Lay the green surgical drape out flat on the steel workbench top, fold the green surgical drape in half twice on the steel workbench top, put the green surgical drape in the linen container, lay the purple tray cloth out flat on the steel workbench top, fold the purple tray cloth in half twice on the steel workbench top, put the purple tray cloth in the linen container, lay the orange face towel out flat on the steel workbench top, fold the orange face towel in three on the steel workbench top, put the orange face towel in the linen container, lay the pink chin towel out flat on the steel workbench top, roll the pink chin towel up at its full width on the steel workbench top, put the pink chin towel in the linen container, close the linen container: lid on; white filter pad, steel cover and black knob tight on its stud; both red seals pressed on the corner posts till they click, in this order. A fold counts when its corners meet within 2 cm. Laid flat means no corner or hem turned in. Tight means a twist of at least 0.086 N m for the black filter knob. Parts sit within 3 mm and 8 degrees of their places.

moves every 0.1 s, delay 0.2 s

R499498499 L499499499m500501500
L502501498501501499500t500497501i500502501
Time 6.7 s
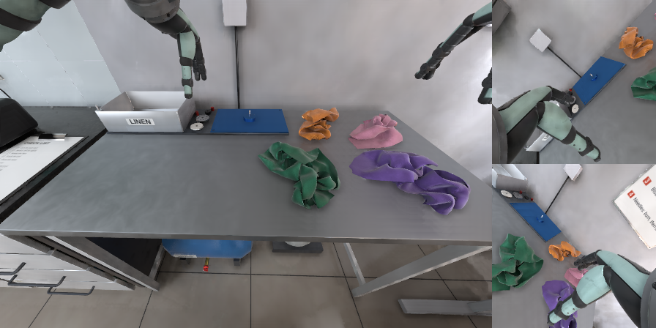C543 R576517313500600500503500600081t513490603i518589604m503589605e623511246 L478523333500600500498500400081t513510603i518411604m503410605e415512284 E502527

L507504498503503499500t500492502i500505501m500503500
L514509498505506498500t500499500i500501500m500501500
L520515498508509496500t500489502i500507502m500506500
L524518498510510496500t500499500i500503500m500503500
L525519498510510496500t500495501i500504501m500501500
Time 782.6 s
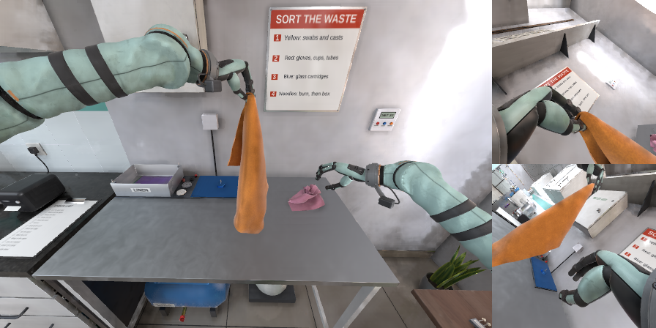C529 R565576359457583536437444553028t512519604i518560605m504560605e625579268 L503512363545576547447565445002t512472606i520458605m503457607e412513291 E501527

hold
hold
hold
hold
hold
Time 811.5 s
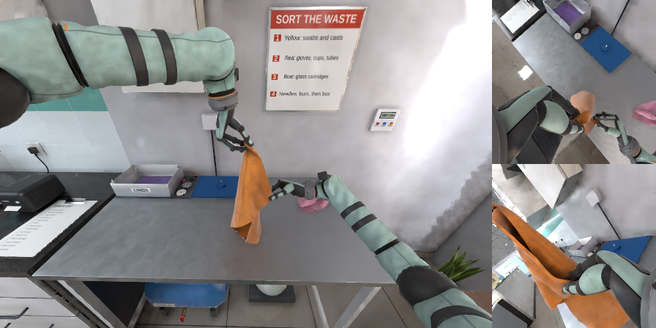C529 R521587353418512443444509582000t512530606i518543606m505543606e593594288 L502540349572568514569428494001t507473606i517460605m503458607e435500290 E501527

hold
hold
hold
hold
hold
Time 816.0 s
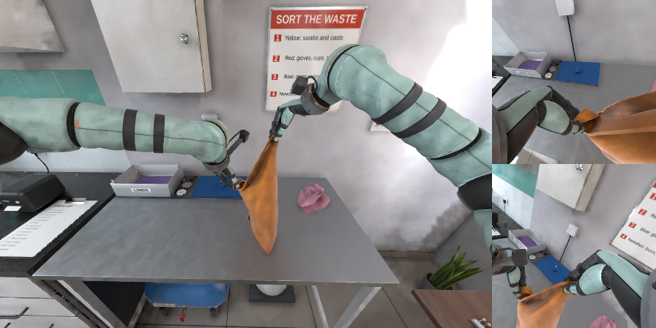C529 R522536354461592500478490597000t511531606i518542606m505543607e599536296 L494573350554584504560465428002t509473606i517460605m503458607e421513295 E501527

hold
hold
hold
hold
hold
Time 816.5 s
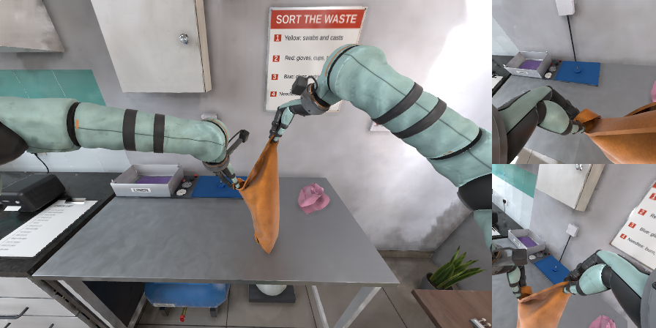C529 R522536354461592500478490597000t511531606i518542606m505543607e599536296 L494573350554584504560465428002t509473606i517460605m503458607e421513295 E501527

hold
hold
hold
hold
hold
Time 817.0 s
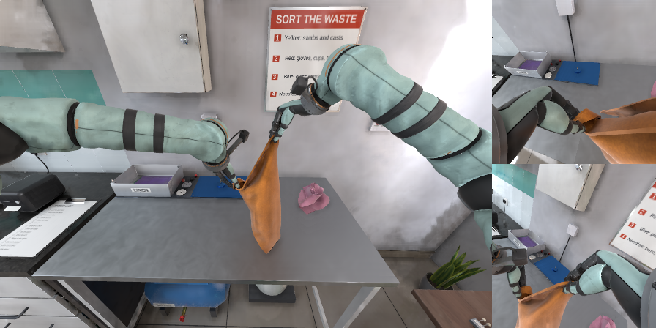C529 R522536354461592500478490597000t511531606i518542606m505543607e599536296 L494573350554584504560465428002t509473606i517460605m503458607e421513295 E501527

hold
L501499498
Lt505477493i500509496m501508496
L502499499t504489497i501498500m501499498
L502498499t504492498i500497500m501498498
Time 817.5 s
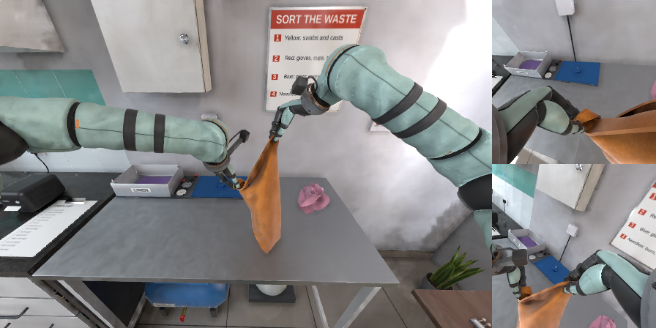C529 R522536354461592500478490597000t511531606i518542606m505543607e599536296 L494573349554584504560465428002t509473606i517460605m503458607e421513295 E501527

L500497498t503498498i499491500m501492498
L498495498t502495498i499497499m500497499
L493492498t502501498i500492499m500492499
L488490499t501501499i500495499m500497500
L484491499501501500500t501508499i500490499m500492500
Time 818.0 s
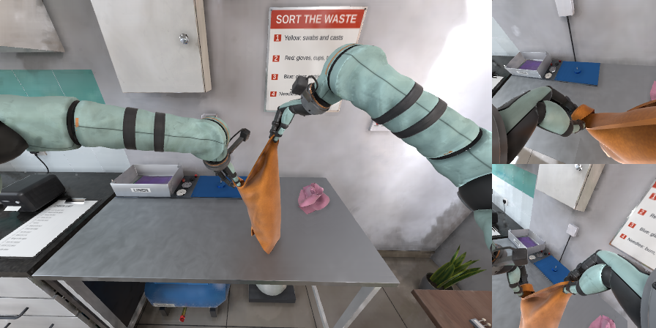C529 R522536354460592500478490597000t511531606i518542606m505543607e598536296 L494571349554584504560465428006t513470604i517451605m503452605e421512295 E501527

L483493498501502500500t500513500i500489500m500490500
L482497498504507499500t499511501i500492501
L482500498507511497500m500494500
L482503498508513497500
L481505498508513497500
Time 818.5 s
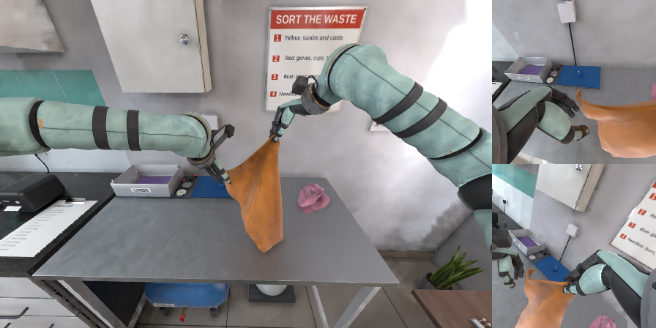C529 R522536354460592500478490597000t511531606i518542605m505543607e598536296 L485569349555583504554468422029t513481604i518438605m503440605e413513291 E501527

L481506497508513496500
L482507497508514496500
L483507498508514497500
L484508498508513497500
L485509498508513496500
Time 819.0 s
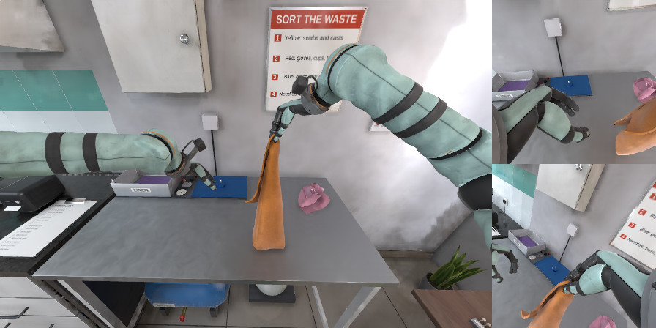C529 R522536354460592500478490597000t511531606i518542605m505543607e599536296 L475573348561579501530479407032t513483605i518438605m503439605e397522285 E501527

L487509498507513496500
L489508497506513494500
L491508497505514493500
L492508498504514492500
L491508498503513492500
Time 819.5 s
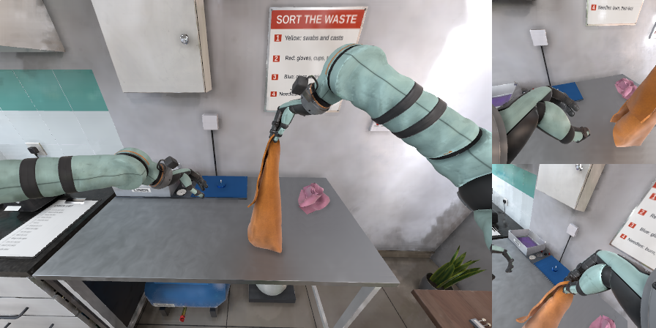C529 R522536354460592500478490597000t511531606i518542605m505543607e599536297 L468579348568573494501491400032t513483605i518438605m503439605e385533277 E501527

L492509498504513492500
L493509498504513492500
L494510497504514492500
L495510497504514491500
L496509497504513491500
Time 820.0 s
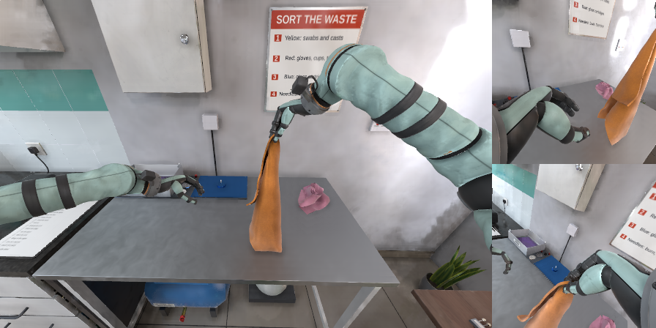C529 R522536354461592500478490597000t511531606i518542605m505543607e599536297 L463583347575564482478498402032t513483605i518438605m503439605e381544275 E501527

L497508498503513492500
L499507498502510494500e505531505
L500504498502507495500e505524503
L500501498e503513502
R501497498 L501499498
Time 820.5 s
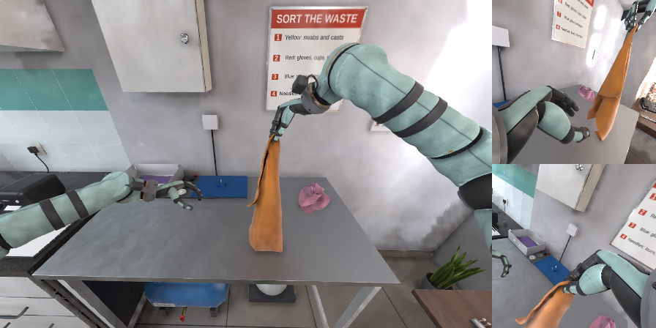C529 R522536354461592500478490597000t511531606i518542605m505543607e599536296 L461588346578554468457509410032t513483605i518438605m503439605e382564276 E501527

hold
hold
hold
hold
L502499499
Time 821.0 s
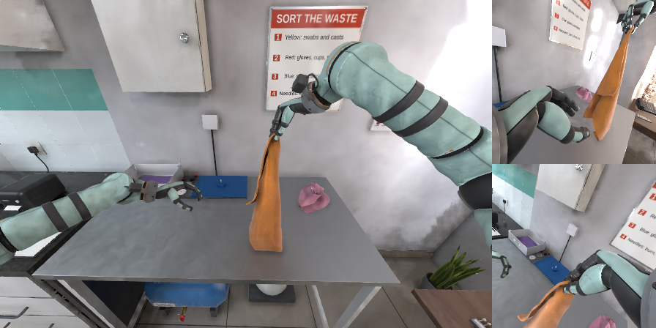C529 R522535354461592500478490597000t511531606i518542605m505543607e599536296 L461588346578553467456510411032t513483605i518438605m503439605e382565276 E501527

hold
L502498498
hold
hold
hold
